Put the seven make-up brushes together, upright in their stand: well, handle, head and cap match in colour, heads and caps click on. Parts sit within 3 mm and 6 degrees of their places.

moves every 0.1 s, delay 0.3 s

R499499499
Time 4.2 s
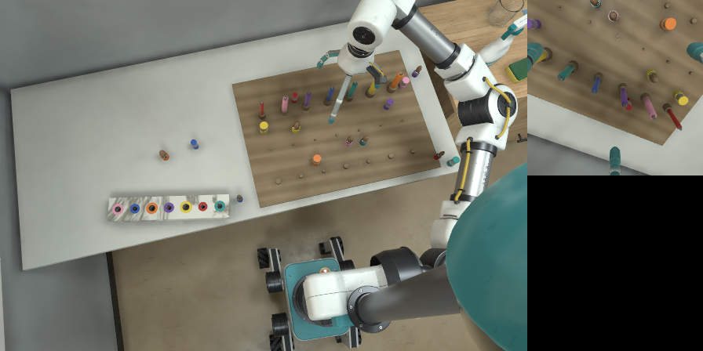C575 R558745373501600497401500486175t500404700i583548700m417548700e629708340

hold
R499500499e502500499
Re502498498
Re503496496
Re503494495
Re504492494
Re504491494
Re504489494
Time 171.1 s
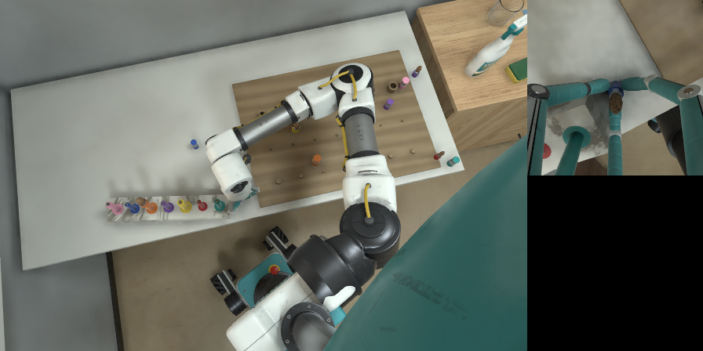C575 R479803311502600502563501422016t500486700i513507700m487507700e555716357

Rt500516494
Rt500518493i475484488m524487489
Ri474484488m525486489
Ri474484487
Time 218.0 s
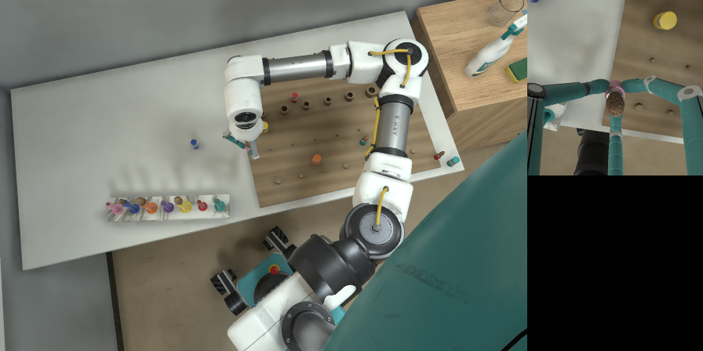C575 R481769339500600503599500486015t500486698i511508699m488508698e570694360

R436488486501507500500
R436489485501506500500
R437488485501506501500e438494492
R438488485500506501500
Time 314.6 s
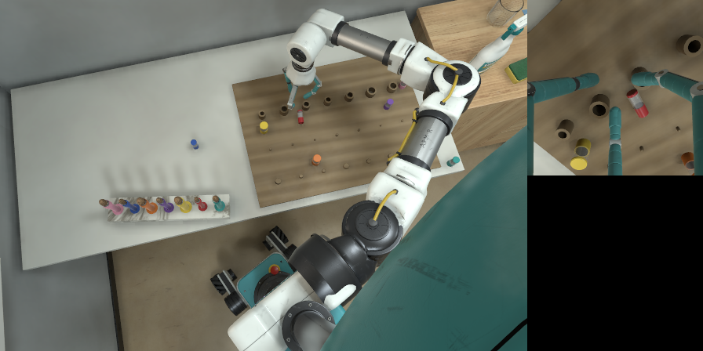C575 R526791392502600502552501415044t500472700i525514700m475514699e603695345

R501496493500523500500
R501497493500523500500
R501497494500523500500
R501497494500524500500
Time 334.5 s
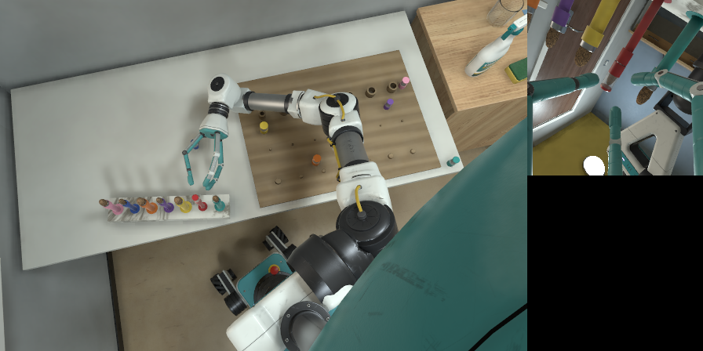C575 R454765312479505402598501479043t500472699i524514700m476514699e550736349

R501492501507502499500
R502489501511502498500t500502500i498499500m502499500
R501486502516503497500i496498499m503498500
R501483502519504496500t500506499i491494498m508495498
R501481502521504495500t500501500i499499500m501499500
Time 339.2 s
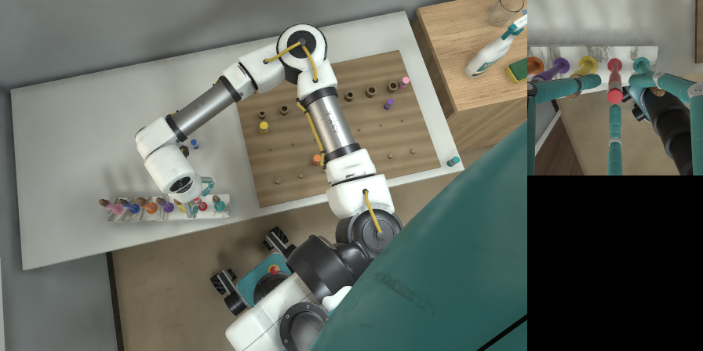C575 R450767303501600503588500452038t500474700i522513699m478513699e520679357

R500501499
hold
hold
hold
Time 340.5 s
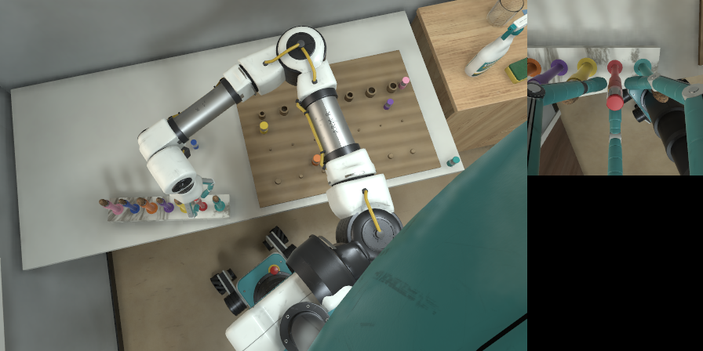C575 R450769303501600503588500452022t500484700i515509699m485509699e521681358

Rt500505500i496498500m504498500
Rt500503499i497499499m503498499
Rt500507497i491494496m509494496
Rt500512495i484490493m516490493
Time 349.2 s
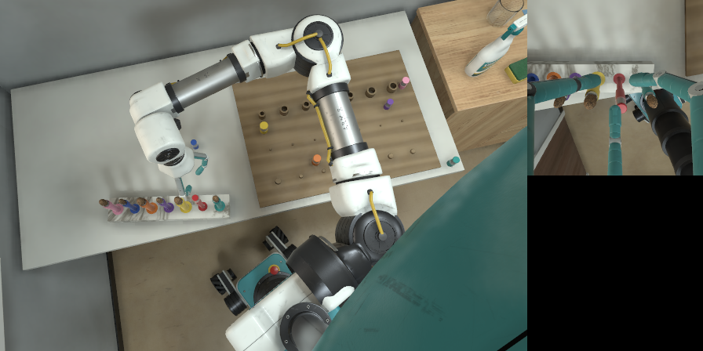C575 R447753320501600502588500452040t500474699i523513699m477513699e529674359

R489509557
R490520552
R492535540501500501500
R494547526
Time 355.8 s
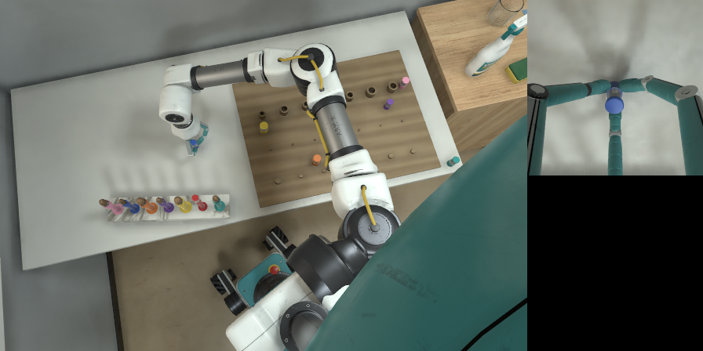C575 R442800355501600503588501452013t500488698i510506699m487508699e530698360

R500477499i487494495m513491494
R500471498
R499462499
R498451499
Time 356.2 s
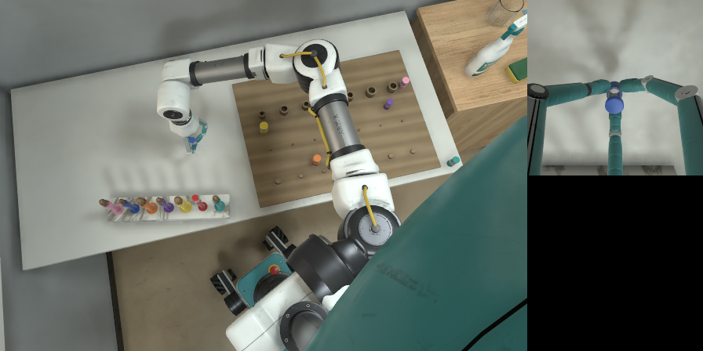C575 R442793355500600503588501452013t500488698i510506699m487507699e531695360

R496444497e501472501
R490442490
R481445481m514493494
R469457470
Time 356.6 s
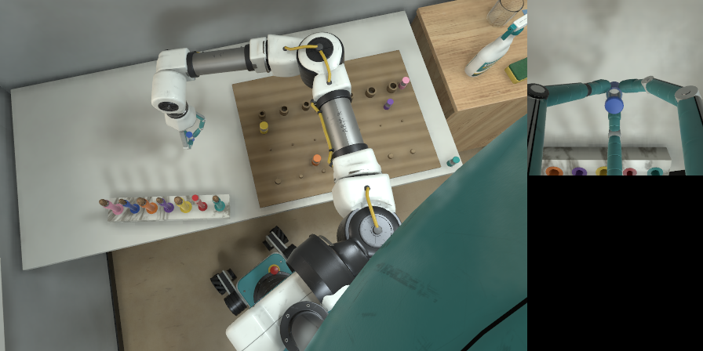C575 R442779355500600503588501452013t500488698i510506699m487507699e532688361

R459469463
R454478459
R453481457
R454481455
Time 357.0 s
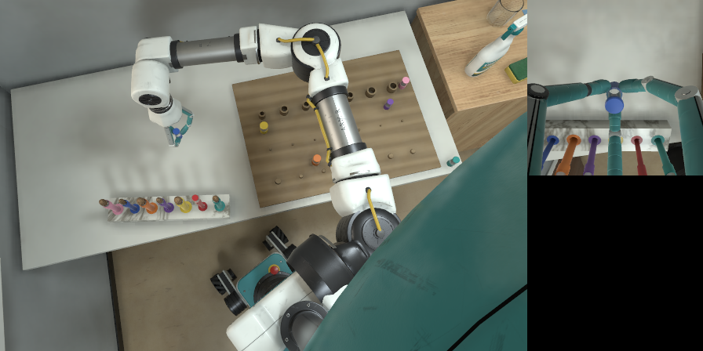C575 R433763347500600503588501452013t500488698i510506699m487507699e524680358

R456482454
R457482452
R459484450
R464487446
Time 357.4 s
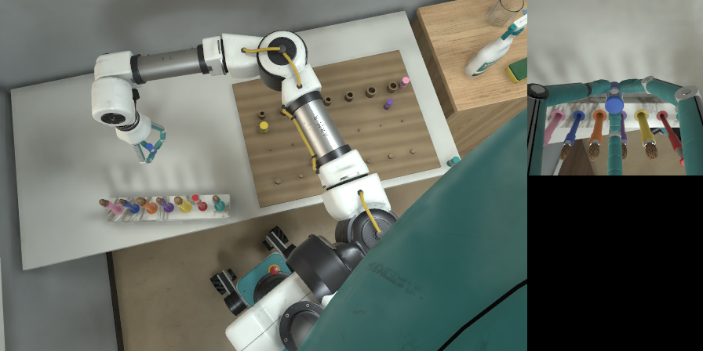C575 R417757333501600502588500452013t500488698i510506699m487507698e506678351

R471491444
R479498447
R485504454
R491511467500500501500
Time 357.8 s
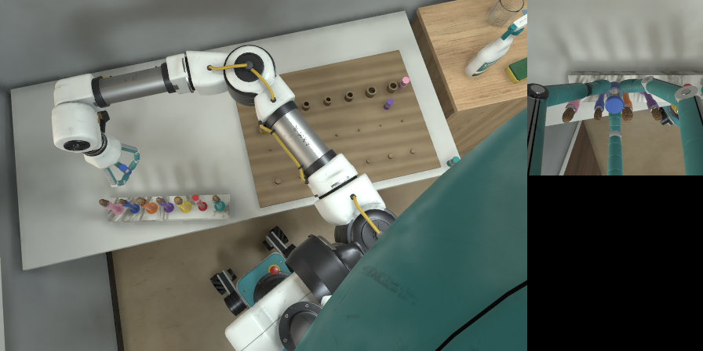C575 R403752316501600503588500452013t500488698i510506699m487507698e491676342

R495515479
R499512490
R500506495
hold
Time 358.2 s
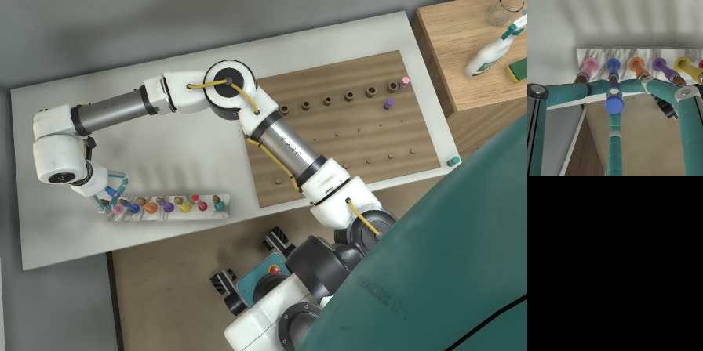C575 R399755303501600503588501452013t500488698i510506699m487507698e484677336

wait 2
R500501499500500499500
R500503499
R500506499m515493495
R500509498501500499500
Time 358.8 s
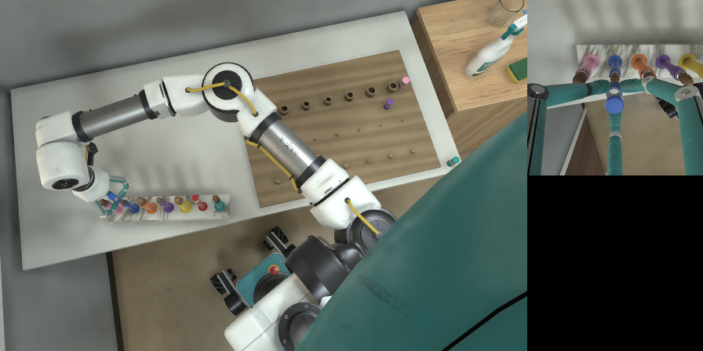C575 R399757302500600503588501452013t500488698i510506699m487507698e484678336

R500510498
R500511498
R499511499
R500511499
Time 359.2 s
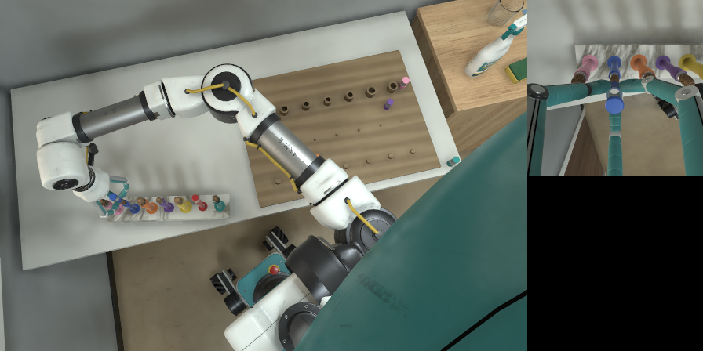C575 R399760303501600503588500452013t500488698i510506699m487508699e483679336

R499511499
R499510499
R499509499
R500506499
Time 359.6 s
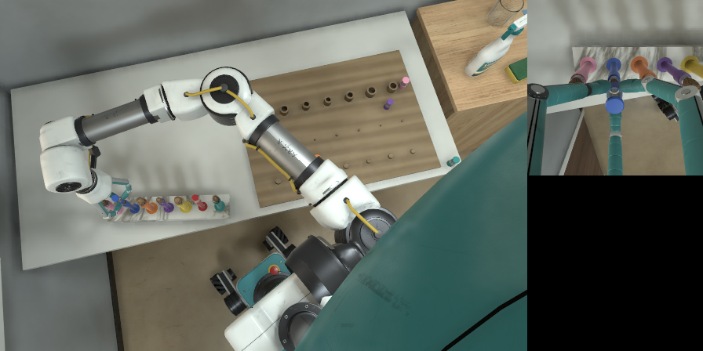C575 R399764303502600503588500452013t500488698i510506699m487508699e483682336

hold
R501501498
hold
Rt499507498i488494496
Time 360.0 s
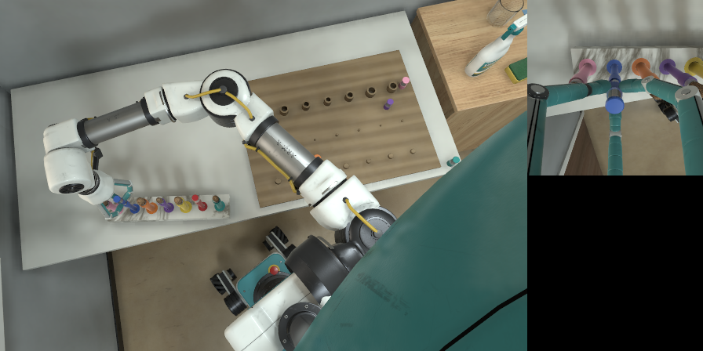C575 R399767303502600503588500452013t500488698i510506699m487508699e483683335

hold
Rt499509497i486493494m517491493
Rt499510497i484493494m518490493
R499500499t499510497
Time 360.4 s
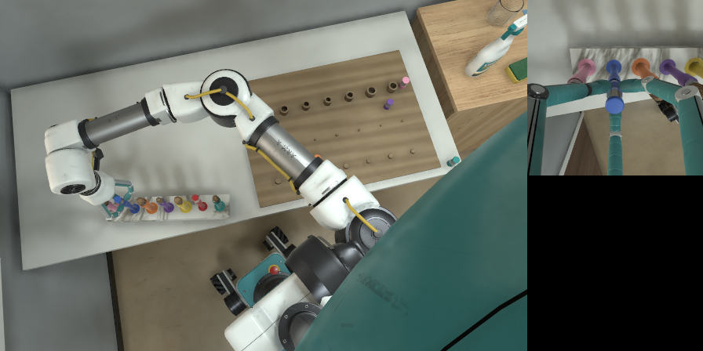C575 R399767303502600503588500452013t500488698i510506699m487508699e483683336

R499501499t499510497
Rt499510497
R500501498t499510497
R500501498
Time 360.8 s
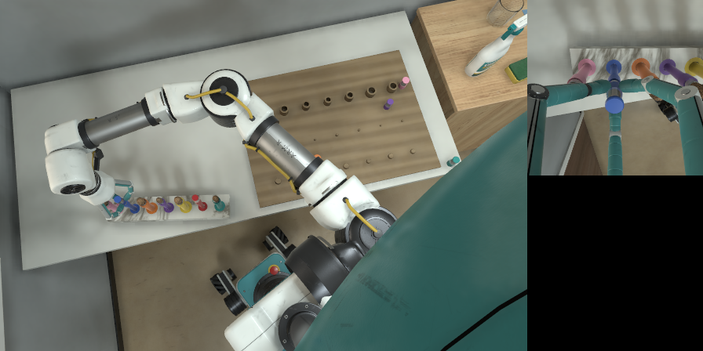C575 R399767303502600503588500452013t500488698i510506699m487508699e483683335

R500502498
R500503499
R500503499
R500503499
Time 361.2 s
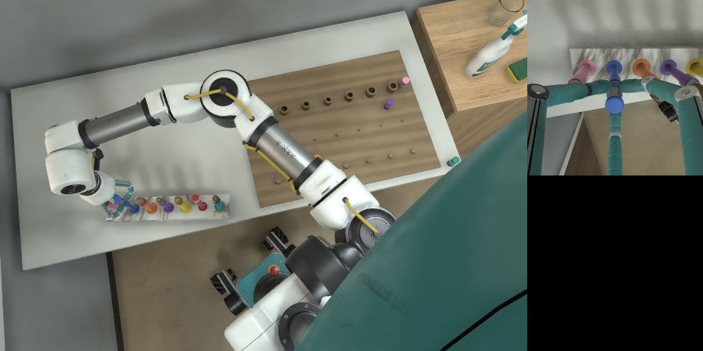C575 R399768303502600503588500452013t500488698i510506699m487508699e483684335

R500503498
R500503498
R500503498
R500503499
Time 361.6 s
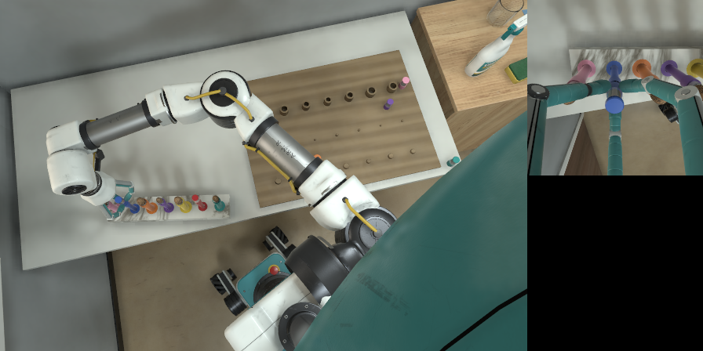C575 R399769303502600503588500452013t500488698i510506699m487508699e483684335

R500504499
R500505499
R500506499
R500506499e498501498
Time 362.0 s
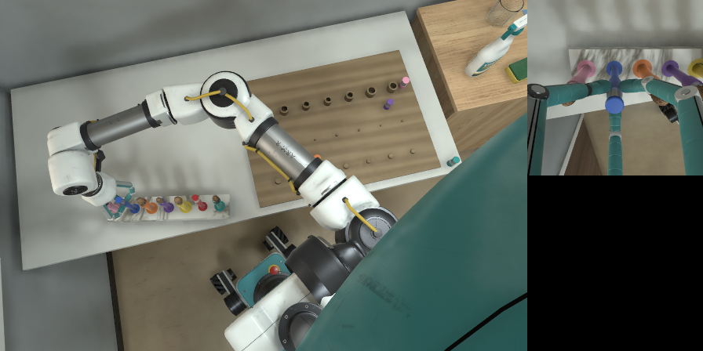C575 R399770303502600503588500452013t500488698i510506699m487508699e483685335

R500507499
hold
hold
R501506499
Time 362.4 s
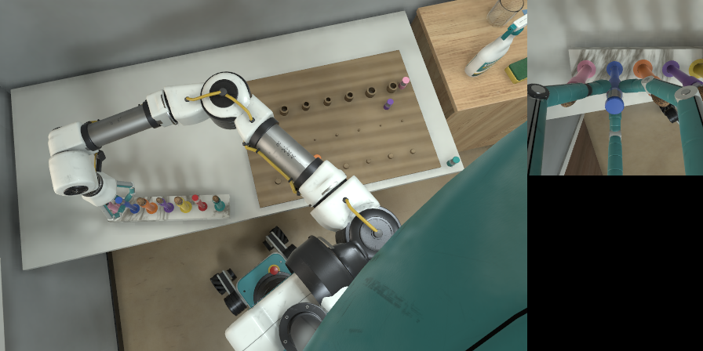C575 R398770303501600503588500452013t500488698i510506699m487508698e482684335

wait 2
R501504499
R501502500
R501500500
R501498500
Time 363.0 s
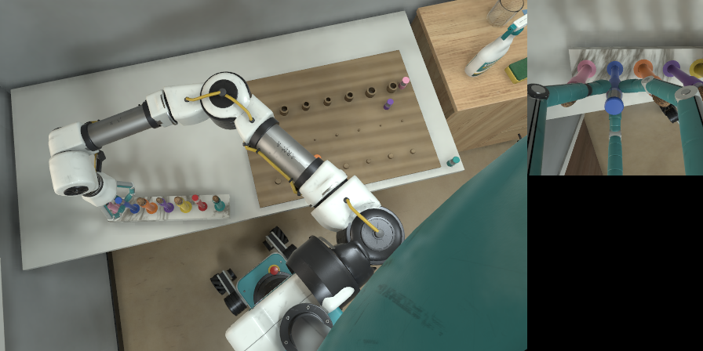C575 R398771302501600503588500452013t500488698i510506699m487507698e482684335

R501496499
R501494498
R501493498
R501493498
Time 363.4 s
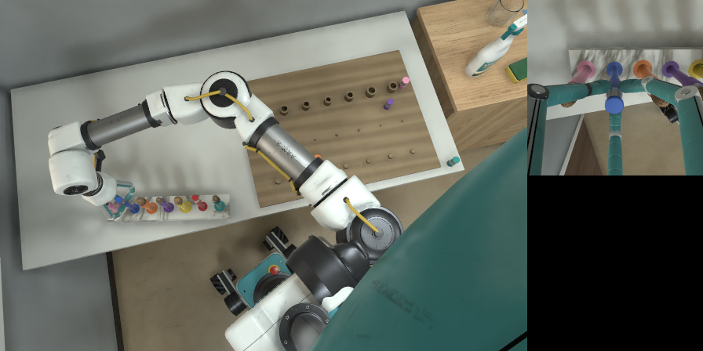C575 R399770303502600503588500452013t500488699i510506699m487507699e483684335

R500495498
hold
hold
hold
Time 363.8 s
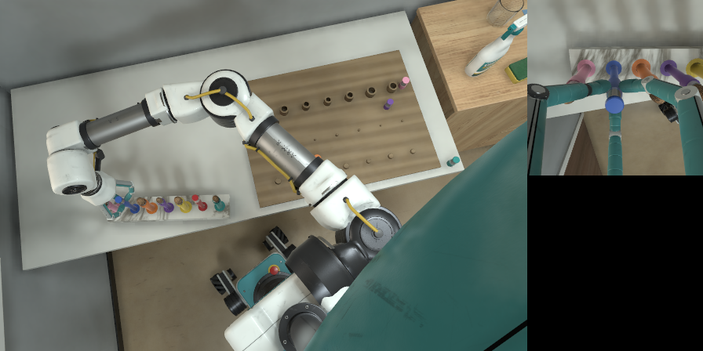C575 R399768303502600503588500452013t500488699i510506699m487508699e483683335

R500500499
R500502499
R500503499
R500504498
R500503498
R500503498
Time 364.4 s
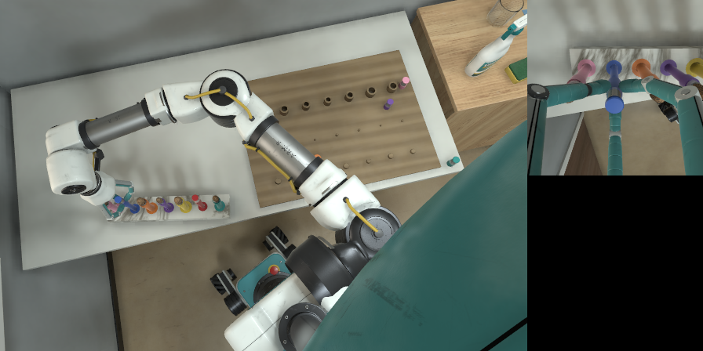C575 R399768303502600503588500452013t500488699i510506699m487508699e483683335

R500502499
R500502499
hold
hold
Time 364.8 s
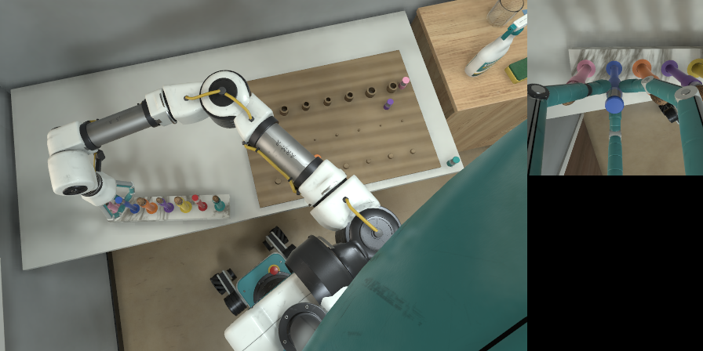C575 R399770303502600503588500452013t500488699i510506699m487508699e483684335

Rt499507497i489495496m514493495
Rt500503499i496498499m505498499
Rt500499500i501500500m499500500
Rt500499500i501501500m499501500
Rt500498500i501501500m499501500
Rt500498500i502501500m498501500
Rt500494500i506504500m495503500
Rt500490501i510505500m492504500
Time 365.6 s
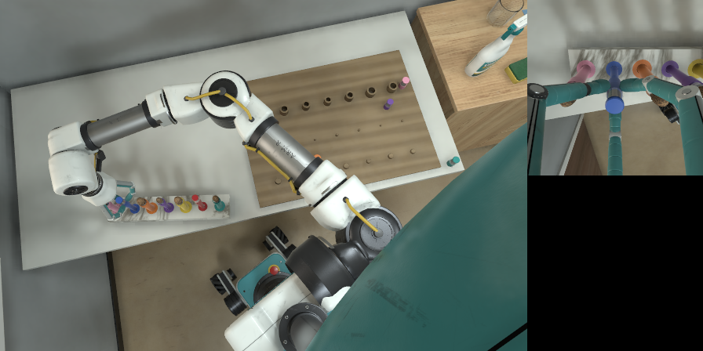C575 R399770303502600503588500452017t500486698i511507699m485509699e483684335

Rm495503500
hold
Rt500498500
R500497498
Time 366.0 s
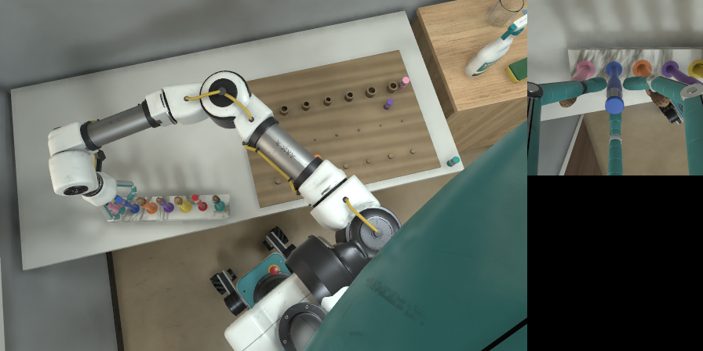C575 R399770303502600503588500452033t500478699i519511699m479512699e483684335

R499494499
R499491499
R500488499
R500486499
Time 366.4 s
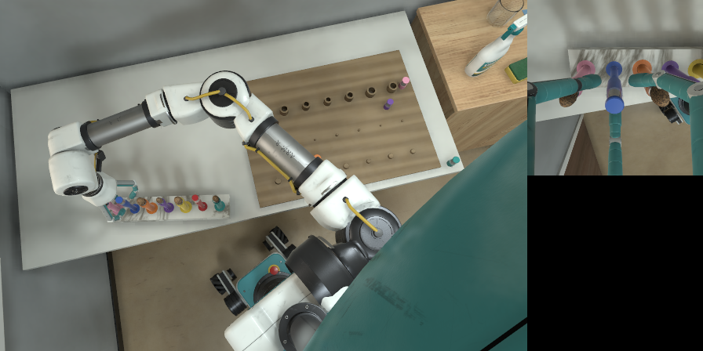C575 R399770303502600503588500452038t500475699i522512699m478513699e483684335

R500483499
R500482498
R500482498
R500482498
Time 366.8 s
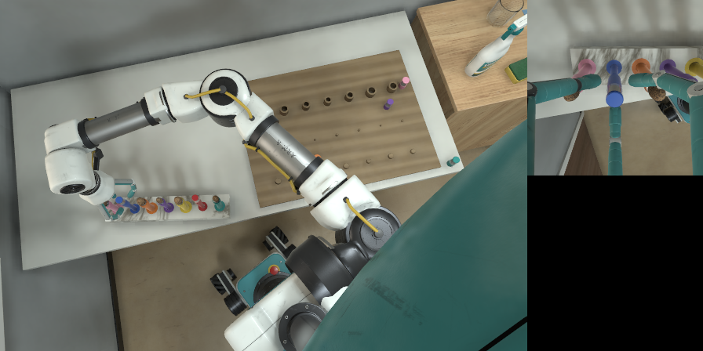C575 R399766303502600503588500452038t500474699i522512699m478513699e483682335

R500482498
R500487498
hold
hold
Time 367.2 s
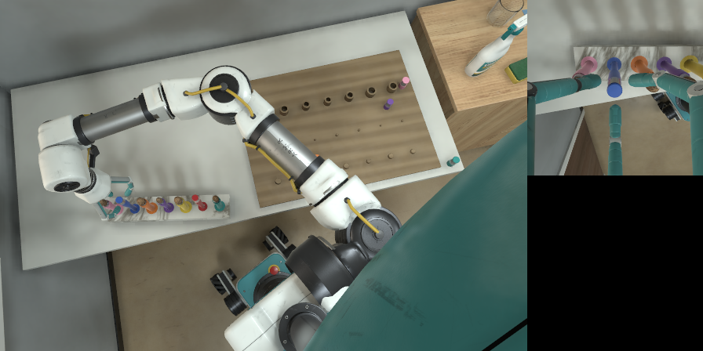C575 R399760303502600503588500452038t500474699i522512699m478513699e483678335

R500499499
hold
R500498499
R501492500
R504486503
R511483511
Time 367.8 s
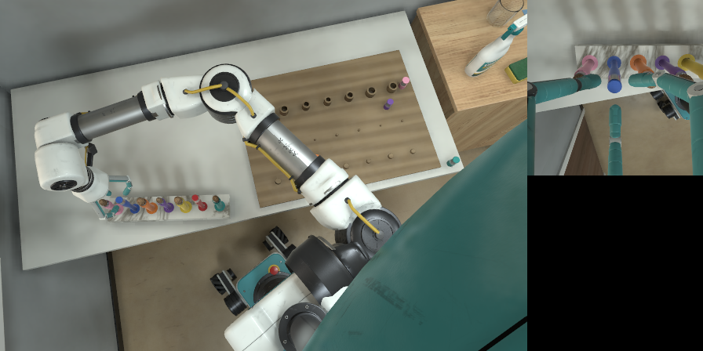C575 R399758302502600503588500452038t500474699i522512699m478513699e483678335

R519484521
R529489532
R537494541t500498500i502502500m498501500
R543499545
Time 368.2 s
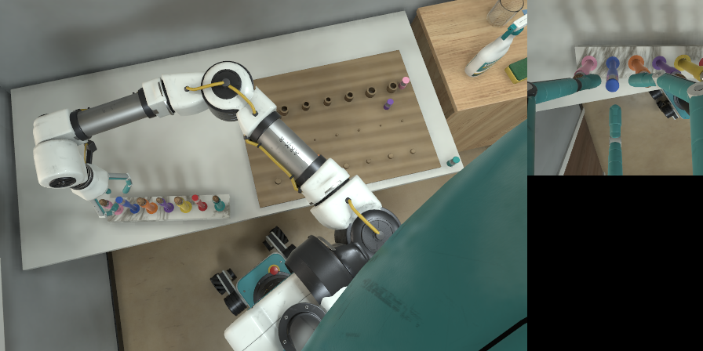C575 R401754305502600503588500452038t500474699i522512699m478513699e487675338

R546500546i502501500
R548501543
R550501541
R551501538
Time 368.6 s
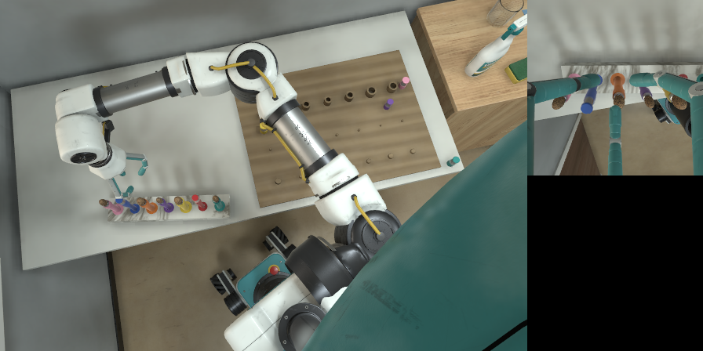C575 R414752319501600503588501452042t500473699i523514699m477514699e502674349

R552501536
R554501532e559501518
R557500528
R559500523
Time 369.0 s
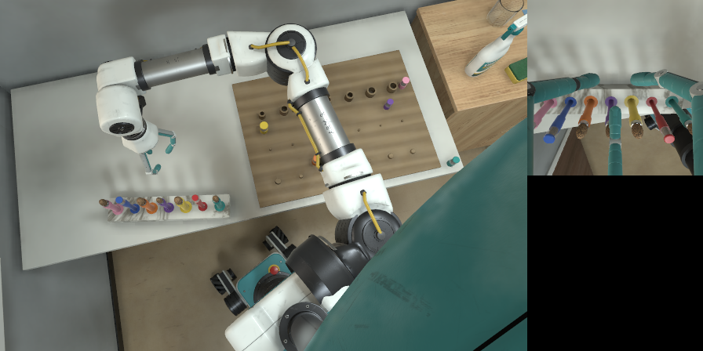C575 R431753333501600503588501452042t500473699i524514699m476514699e522675357

R559500519
R560500518
R560499518
R561498518e567502497
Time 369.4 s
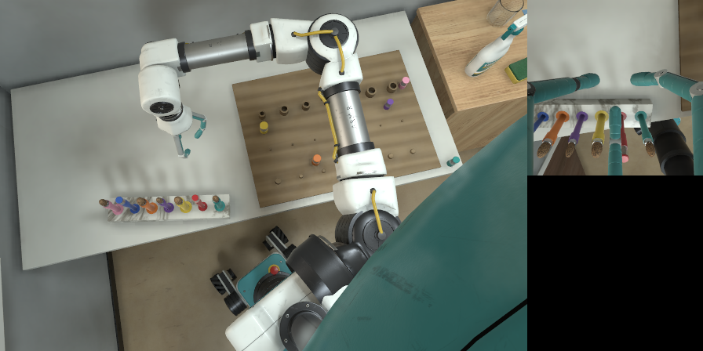C575 R451753342501600503588501452042t500473699i524514699m476514699e543675361

R561499518
R561500518
R561499519
R561498518
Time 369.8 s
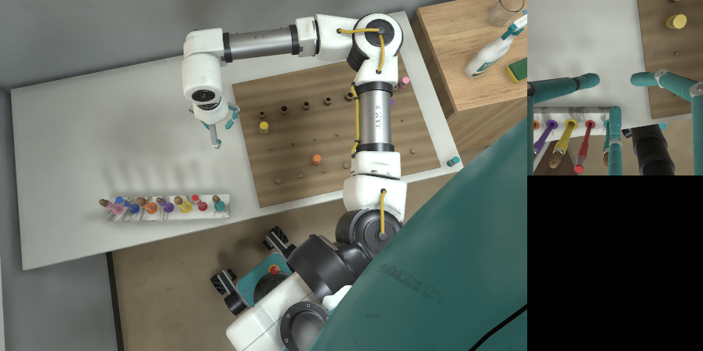C575 R472753349501600503588501452042t500473699i524514699m476514699e565676360

R561498518500500500500
R561499517
R561499518
R561499518
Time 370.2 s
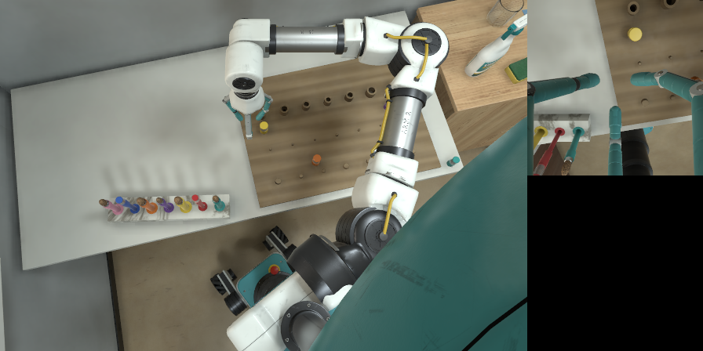C575 R493754355501600503588501452042t500473699i524514699m476514699e588680354

R561499518
R561500519
R560500519
R561499519
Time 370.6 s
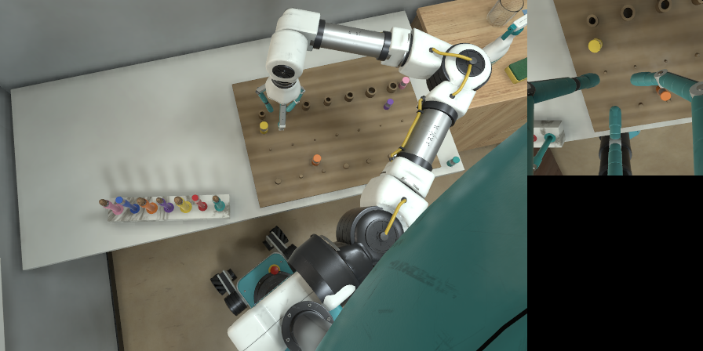C575 R515754361500600503588501452042t500473699i524514699m476514699e607684343

R561498518
R562498517
R562499517
R562499518
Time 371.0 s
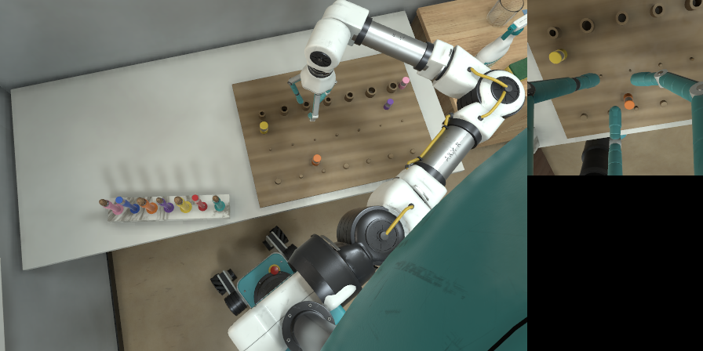C575 R536754368500600503588501452042t500473699i524514699m476514699e622687329

R562499519500500500500
R563499520
R563500520
R563500520
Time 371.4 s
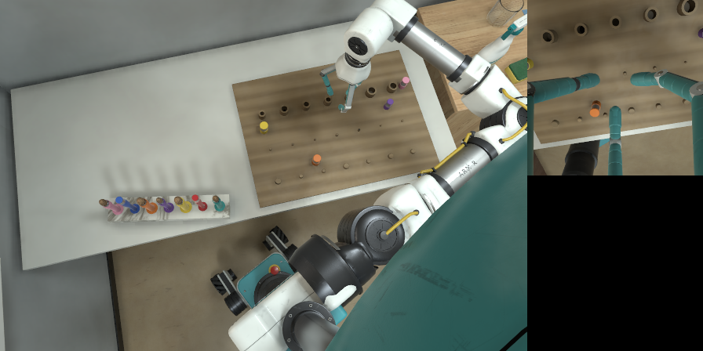C575 R557754374500600503588501452042t500473699i524514699m476514699e631689317

R561501519
R559503518
R556509517
R547524513
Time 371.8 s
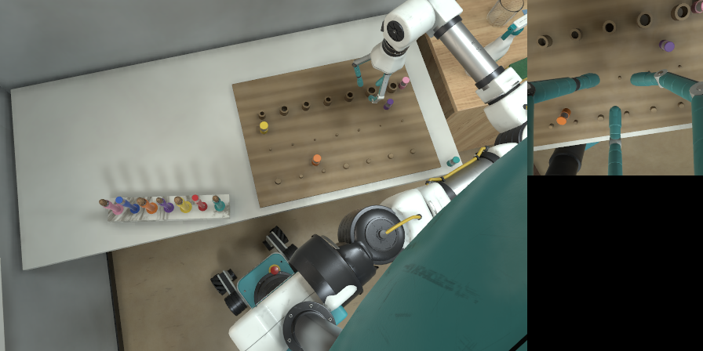C575 R579754380500600502588501452042t500473699i524514699m476514699e636689307

R537540509
R522552505
R510557503
R501554501
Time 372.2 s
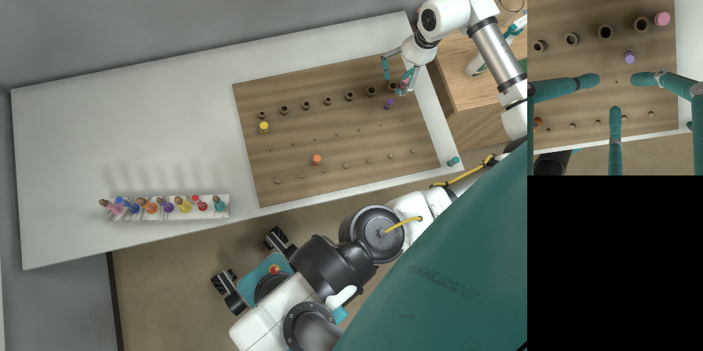C575 R598760386500600502588501452042t500473699i524514699m476514699e638689303

R499547499
R499536498
R499526498
R499515498
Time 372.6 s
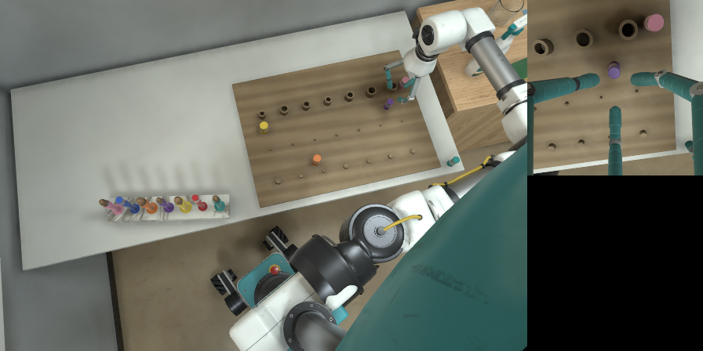C575 R602779387501600502588501452042t500473699i524514699m476514699e638688304

hold
Re500522498
Re500522498
hold
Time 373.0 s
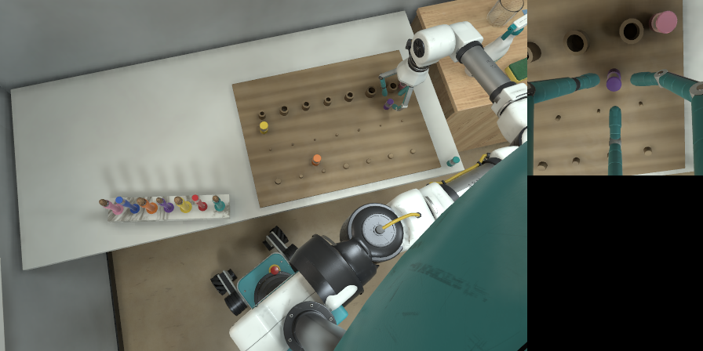C575 R602788387501600503588501452042t500473699i524514699m476514699e637688306

hold
R499501499
R498503498
R498508498
R498510497
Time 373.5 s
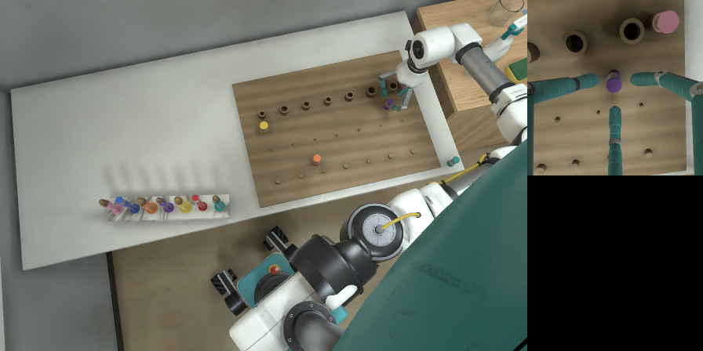C575 R602788387500600503588501452042t500473699i524514699m476514699e637688305

R498512498
R499512498
R499513498
R499513499
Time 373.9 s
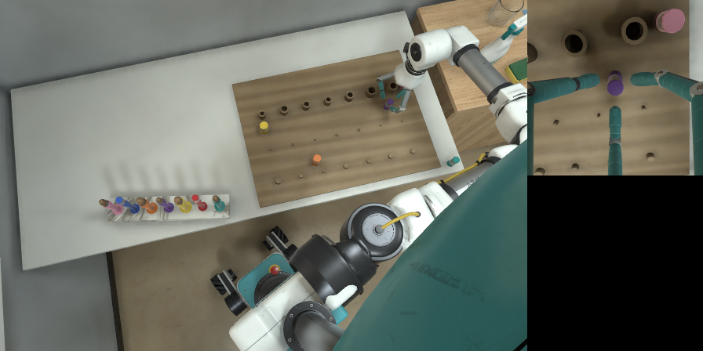C575 R601792387501600503588501452042t500473699i524514699m476514699e637688306

R499513498
R500513499
R500510499
R500508499
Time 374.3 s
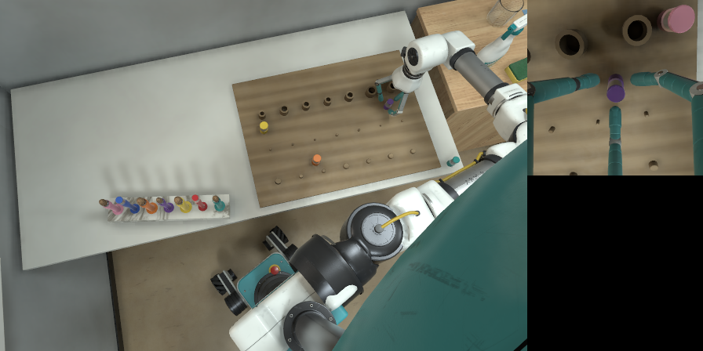C575 R601797387500600503588501452042t500473699i524514699m476514699e636689308

hold
hold
R499499499500500500500
hold
